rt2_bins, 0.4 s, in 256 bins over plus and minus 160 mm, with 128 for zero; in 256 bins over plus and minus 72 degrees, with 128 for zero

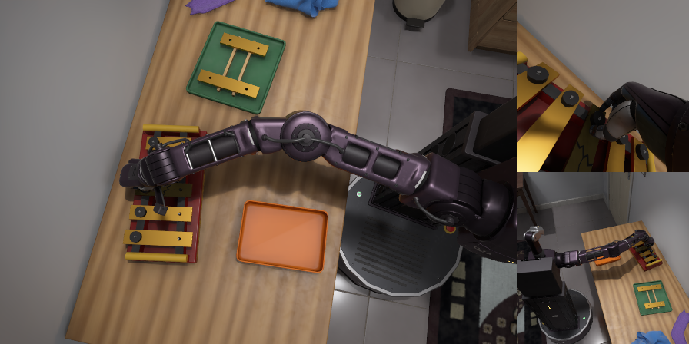R 260 -781 84, 3 0 -100, 24 -97 1, 17, tips 13 19 105, 13 60 106, 5 36 59, -9 34 51, -19 33 46. Base. Camera 315 -458 892, -23 -10 -97, -37 93 -1

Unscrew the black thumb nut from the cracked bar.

0 126 130 128 133 97 56 202 128 128 128 128 128 128 128 128 130 128 128 130 129 128 129 128 128 128
